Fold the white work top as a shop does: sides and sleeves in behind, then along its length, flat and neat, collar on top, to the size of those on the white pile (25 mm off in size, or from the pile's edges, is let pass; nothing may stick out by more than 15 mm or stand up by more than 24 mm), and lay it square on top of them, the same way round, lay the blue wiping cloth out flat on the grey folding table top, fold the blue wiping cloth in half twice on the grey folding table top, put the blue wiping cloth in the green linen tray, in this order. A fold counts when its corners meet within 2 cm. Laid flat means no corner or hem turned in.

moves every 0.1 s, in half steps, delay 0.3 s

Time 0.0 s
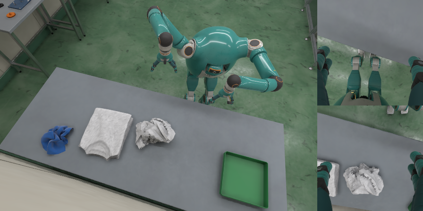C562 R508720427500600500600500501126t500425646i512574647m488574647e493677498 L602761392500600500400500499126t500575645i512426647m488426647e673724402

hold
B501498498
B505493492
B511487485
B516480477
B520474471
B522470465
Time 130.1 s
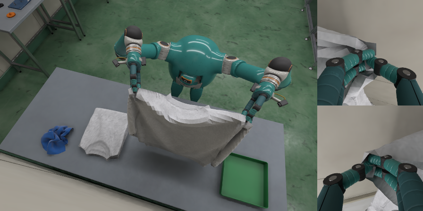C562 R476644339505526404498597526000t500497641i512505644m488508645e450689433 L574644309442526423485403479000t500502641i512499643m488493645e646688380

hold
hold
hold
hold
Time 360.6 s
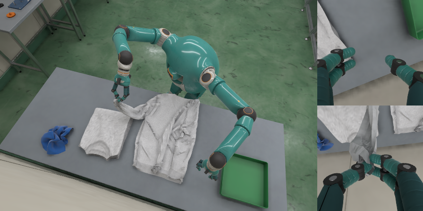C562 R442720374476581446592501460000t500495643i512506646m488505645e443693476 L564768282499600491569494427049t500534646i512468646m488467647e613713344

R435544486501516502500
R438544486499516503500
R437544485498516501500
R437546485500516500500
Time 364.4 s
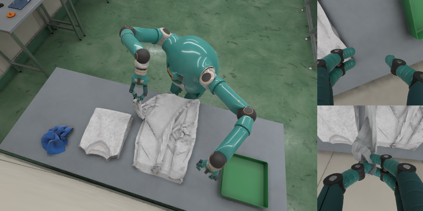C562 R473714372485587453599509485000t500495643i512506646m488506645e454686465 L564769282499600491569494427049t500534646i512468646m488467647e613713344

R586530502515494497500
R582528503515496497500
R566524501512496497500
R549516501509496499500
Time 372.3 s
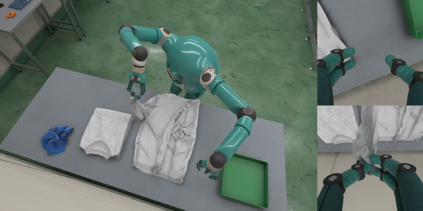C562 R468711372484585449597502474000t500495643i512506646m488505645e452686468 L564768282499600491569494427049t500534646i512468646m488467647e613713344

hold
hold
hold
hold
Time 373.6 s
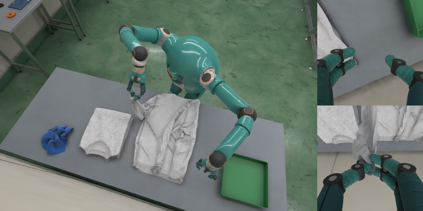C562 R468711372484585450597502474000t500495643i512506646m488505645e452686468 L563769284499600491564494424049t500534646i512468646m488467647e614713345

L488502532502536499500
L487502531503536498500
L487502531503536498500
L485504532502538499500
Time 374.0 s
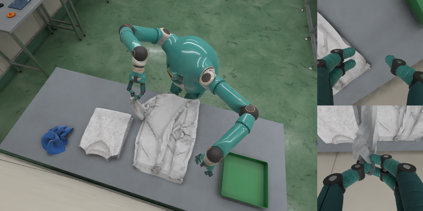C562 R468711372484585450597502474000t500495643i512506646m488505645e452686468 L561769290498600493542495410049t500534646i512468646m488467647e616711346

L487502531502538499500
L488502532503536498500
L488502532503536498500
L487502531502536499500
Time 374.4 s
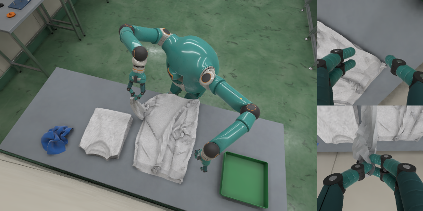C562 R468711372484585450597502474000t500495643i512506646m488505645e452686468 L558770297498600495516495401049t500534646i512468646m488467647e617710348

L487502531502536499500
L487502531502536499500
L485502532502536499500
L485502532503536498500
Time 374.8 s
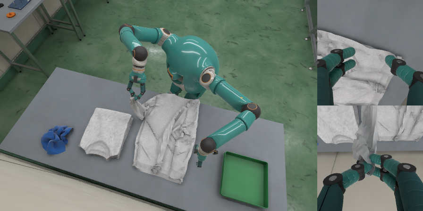C562 R468711372484585450597502474000t500495643i512506646m488505645e452686468 L555770304498600497488497401049t500534646i512468646m488467647e618709348

L488504532503536498500
L488504532502536499500
L488506532502536499500
L488508532500538500500
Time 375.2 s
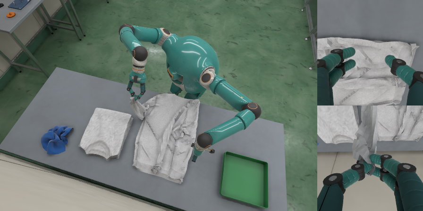C562 R468711372484585450596502474000t500495643i512506646m488505645e452686468 L552770311499600499462499407049t500534646i512468646m488467647e618709348

L488510532500538500500
L488510532500536500500
L489510534500536500500
L489510534500536500500
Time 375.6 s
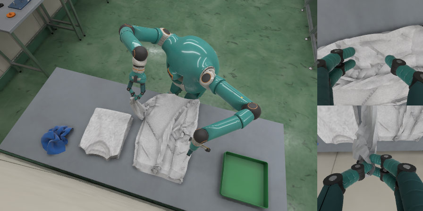C562 R468711372484585450596502474000t500495643i512506646m488505645e452686468 L549772318499600500438500421049t500534646i512468646m488467647e618709348

L490510531500536500500
L488512532502536499500
L489512534502536499500
L489512534501536502500
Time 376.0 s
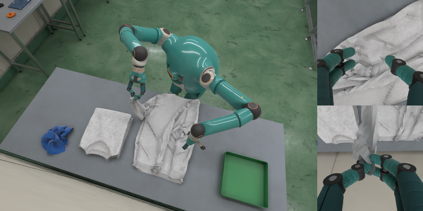C562 R468711372484585450596502474000t500495643i512506646m488505645e452686468 L547774325500600500419499441049t500534646i512468646m488467647e618709349

L488510532501538502500
L488510532500538500500
L489510534500536500500
L489510534500536500500
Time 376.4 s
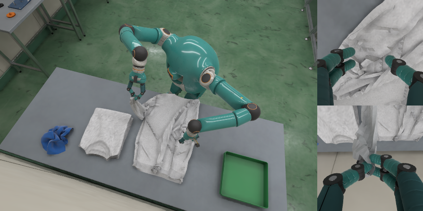C562 R468711372484585450596502474000t500495643i512506646m488505645e452686468 L544776332500600500406500465049t500534646i512468646m488467647e617709348

L489512534500536500500
L489512534500536500500
L488510532500536500500
L489510529502536499500
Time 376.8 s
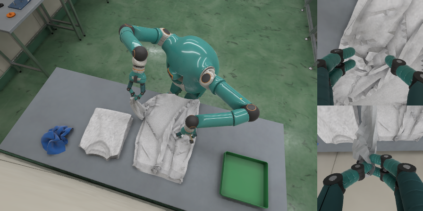C562 R468711372484585450596502474000t500495643i512506646m488505645e452686468 L542779339500600500400500493049t500534646i512468646m488467647e616711347

L491508526502530499500
L493506519500520500500
L497504509501510502500
hold
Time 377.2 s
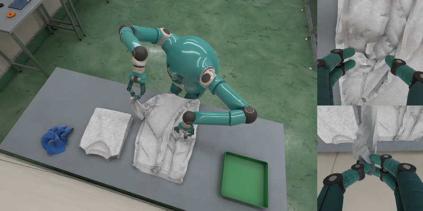C562 R468711372484585450596502474000t500495643i512506646m488505645e452686468 L539781346500600500402500520049t500534646i512468646m488467647e613713345

L500500500500500500500
hold
hold
L503512501
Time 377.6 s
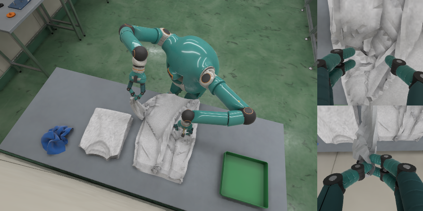C562 R468711372484585449597502474000t500495643i512506646m488505645e452686468 L539782349500600501404500529049t500534646i512468646m488467647e613714344

L506526501t500499500m500501500
L507540500i500501500
L507548500i500500501
L507550500t500495499i500503500m500503499
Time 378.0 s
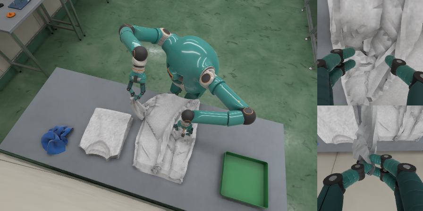C562 R468711372484585449597502474000t500495643i512506646m488505645e452686468 L539783349500600501404500529049t500534646i512468646m488467647e612714344

L506546501t500499500i500501500m500501500
L504538502
L502530503
L501526502
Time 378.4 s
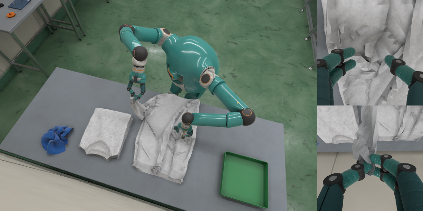C562 R468711372484585450597502474000t500495643i512506646m488505645e452686468 L540792349500600501404500529047t500532645i512468647m488469646e612716344

L498522501
L500518500
L500512500
L500506500
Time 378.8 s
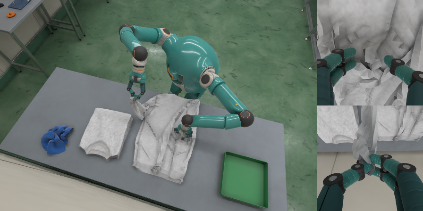C562 R468711372484585449596502474000t500495643i512506646m488505645e452686468 L541800349500600501404500529046t500532646i512469647m488469647e612719343

hold
hold
Lt500496500i500504500m500504500
L498500501i500503500m500502500
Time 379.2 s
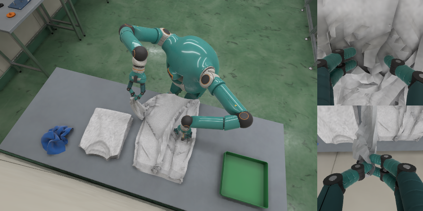C562 R468711372484585449596502474000t500495643i512506646m488505645e452686468 L541802349500600501404500529046t500532646i512469647m488469647e611720342

L497500502t500497500i500503500m500503500
Lt500495500i500505500m500505500
L496500501t500495500i500505500
Lt500492500i500508500m500508500
Lt500495500i500505500m500505500
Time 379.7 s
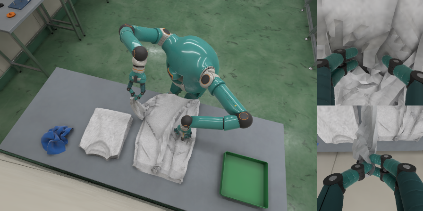C562 R468711372484585449596502474000t500495643i512506646m488505645e452686468 L540802350500600501404500529039t500528646i512472647m488472647e611721342

L497500502t500492500i500508500m500508500
Lt500495500i500505500m500505500
L496500501t500495500i500505500m500505500
Lt500495500i500505500m500505500
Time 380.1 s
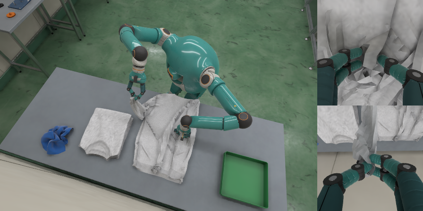C562 R468711372484585450597502474000t500495643i512506646m488505645e452686468 L540802350500600501404500529024t500520645i512480647m488479647e610721342

L498500501t500495500i500505500m500505500
L498500501t500495500i500505500m500506500
Lt500495500i500505500m500506500
Lt500495500i500505500m500506500
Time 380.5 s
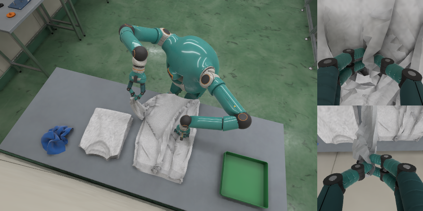C562 R468711372484585450597502474000t500495643i512506646m488505645e452686468 L539802350500600501404500529011t500514646i512486647m488485647e610722341

Lt500495500i500506500m500506500
Lt500494499i500506499m500507499
Lt500493499i500507499m500508499
Lt500498499i500507499m500509499
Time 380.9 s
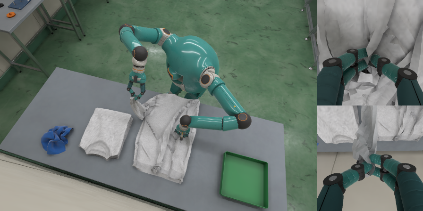C562 R468711372484585450597502474000t500495643i512506646m488505645e452686468 L539802350500600501404500529001t500509646i512491647m488490648e610722341

Li500508498m500504498
L498496501t500489495i500508496m500509495
L497492502t500482492i500511494m500513493
L495488503t500478490i500514493m500516493
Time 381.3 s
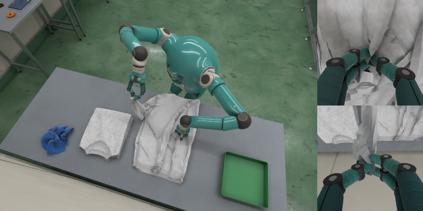C562 R468711372484585449596502474000t500495643i512506646m488505645e452686468 L539802350500600501404500529000t500510647i512493648m488493649e610722341

L492484506m500515493
L487482506t500480490
L481484508
L480488509
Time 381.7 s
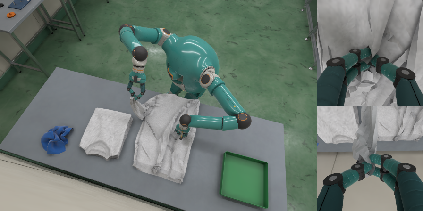C562 R468711372484585450596502474000t500495643i512506646m488505645e452686468 L538800351500600501404500529000t500508647i512494648m488494648e609722341

L479492512
L481494511
L484498508
L489500505
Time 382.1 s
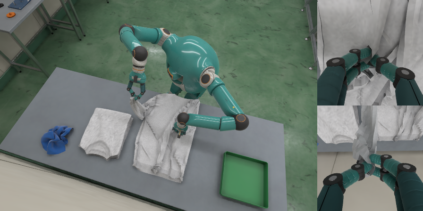C562 R468711372484585450596502474000t500495643i512506646m488505645e452686468 L534797352500600501404500529000t500508647i512494648m488494648e607723340

hold
hold
hold
hold
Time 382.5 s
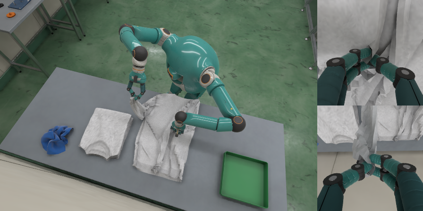C562 R468711372484585450596502474000t500495643i512506646m488505645e452686468 L531797354500600501404500529000t500508647i512494648m488494648e603726338

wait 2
L497508502
L495516503
L494520502
L494520502
L496512501
L498504501
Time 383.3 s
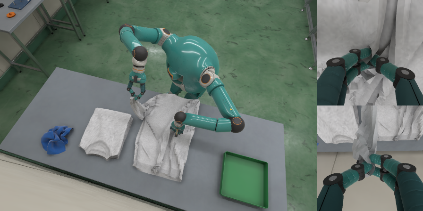C562 R468711372484585450597502474000t500495643i512506646m488505645e452686468 L530799354500600501404500529000t500508647i512494648m488494648e602727338

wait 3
L502500499t500481490i500514493
L503498498t500485492i500511494m500512494
L506498498t500499497i500499498m500499498
L506498498t500515499i500485499m500485499
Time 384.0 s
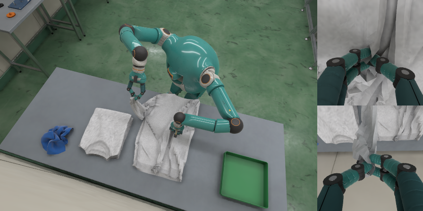C562 R468711372484585449596502474000t500495643i512506646m488505645e452686468 L530801354500600501404500529000t500508647i512494648m488494648e601729338

Lt500517499i500483499m500483499
Lt500516500i500485500m500485500
Lt500506500i500493500m500493500
Lm500498500
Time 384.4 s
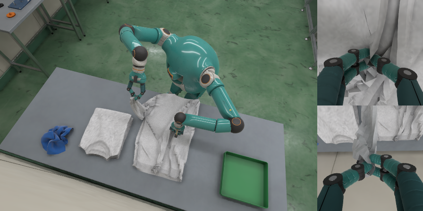C562 R468711372484585449597502474000t500495643i512506646m488505645e452686468 L531801354500600501404500529004t500511645i512490646m488490647e602728338

Lt500499500
Li500501500
hold
L500492500
L502478499
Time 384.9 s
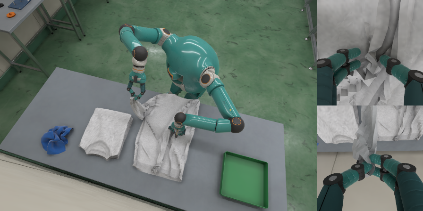C562 R468711372484585449596502474000t500495643i512506646m488505645e452686468 L531801354500600501404500529031t500525646i512477646m488477646e602728338

L497466495i500499500
L487456487
L477456477t500502500i500498500m500498500
L467464469e474498493
L457474461t500503500i500497500m500497500
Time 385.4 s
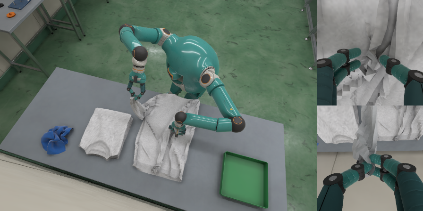C562 R468711372484585449597502474000t500495643i512506646m488505645e452686468 L531797353500600501404500529030t500524646i512477646m488477646e603727338

L451480456
L447484454t500503500i500496500m500497500
L444486453
L447486454t500503500i500497500m500496500
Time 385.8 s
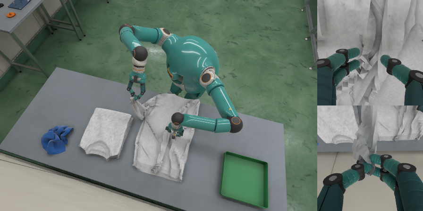C562 R468711372484585449596502474000t500495643i512506646m488505645e452686468 L524789347500600501404500529034t500526646i512475646m488475647e598726337

L447486454
L451486456t500503500i500498500
L462492465t500502500
L477496480
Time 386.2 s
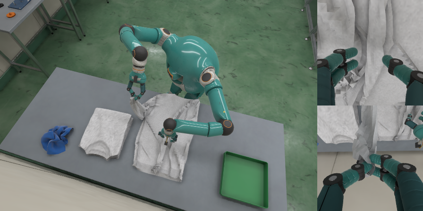C562 R468711372484585450596502474000t500495643i512506646m488505645e452686468 L513785337500600501404500529041t500529646i512471646m488472647e587731335

L490498492
hold
L500500500
hold
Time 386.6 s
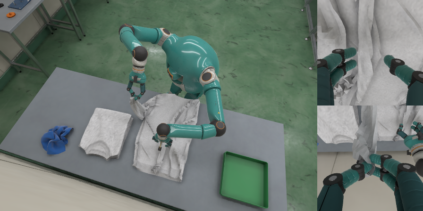C562 R468711372484585450596502474000t500495643i512506646m488505645e452686468 L504783329500600501404500529045t500532646i512470646m488470647e578733335

L501506502t500498500i500501500m500501500
L502516506t500493498i500505499m500505499
L504530509t500495500i500505500m500505500
L505544514t500496500m500505500
L503548512t500500501i500500501m500500501
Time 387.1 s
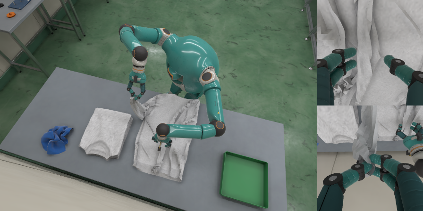C562 R468711372484585449597502474000t500495643i512506646m488505645e452686468 L504784329500600501404500529045t500532646i512470646m488470647e578733335

L502542511t500494498i500504499m500504499
L502534506t500499500i500501500m500501500
L502530503t500493499i500505499m500506499
L501524502t500500501i500501500m500501500
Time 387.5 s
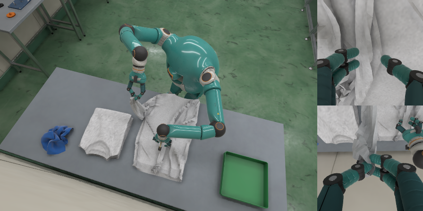C562 R468711372484585450597502474000t500495643i512506646m488505645e452686468 L505792332500600501404500529035t500526645i512474646m488474647e579736335

L501518502t500502501i500500501m500499501
L501512502i500499501
Lm500499500
hold
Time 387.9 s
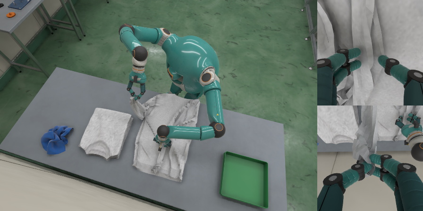C562 R468711372484585449596502474000t500495643i512506646m488505645e452686468 L505798333500600501404500529027t500521645i512477646m488478646e580739335

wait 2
L502500499t500498500i500501500m500501500
L504500499t500494498i500505499m500504499
L504500499t500495500i500505500m500504500
L504500499t500496500i500505500m500504500
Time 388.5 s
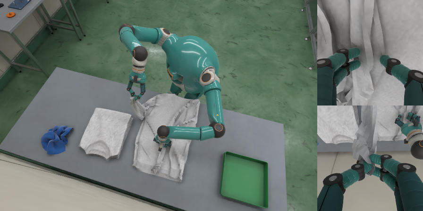C562 R468711372484585449596502474000t500495643i512506646m488505645e452686468 L505800333500600501404500529031t500525646i512476647m488477646e580739335

L504500499t500497501i500504500m500504501
L505500497t500496500i500505500m500504500
L505500497t500495500i500505500m500505500
L506500498t500495500i500505500m500505500
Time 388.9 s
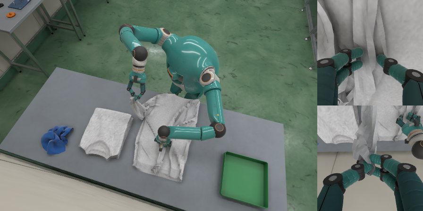C562 R468711372484585449597502474000t500495643i512506646m488505645e452686468 L506800333500600501404500529021t500519645i512481647m488481646e581739335

L504500499t500496500i500505500m500505500
L504500499t500495500i500505500m500505500
Lt500495500i500505500m500505500
Lt500495500i500505500m500505500
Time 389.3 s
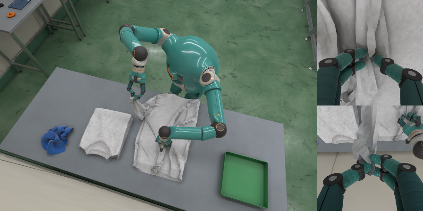C562 R468711372484585449597502474000t500495643i512506646m488505645e452686468 L507800332500600501404500529010t500514645i512487647m488486647e582739335

Lt500495500i500505500m500505500
Lt500495500i500505500m500505500
Lt500495500i500506500m500505500
Lt500494499i500507499m500506499
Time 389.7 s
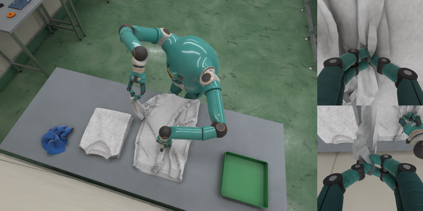C562 R468711372484585449597502474000t500495643i512506646m488505645e452686468 L508800332500600501404500529000t500508645i512492647m488492647e582739335

Lt500495498i500505498m500504498
Lt500489495i500509496m500509496
L500496500t500483491i500514493m500513494
L502490499t500481490i500515492m500515493
L503484501
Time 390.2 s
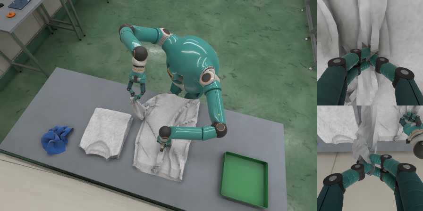C562 R468711372484585449596502474000t500495643i512506646m488505645e452686468 L508800332500600501404500529000t500507647i512494648m488494648e582739335

L504478502
L504476502
L503474501
L501478502
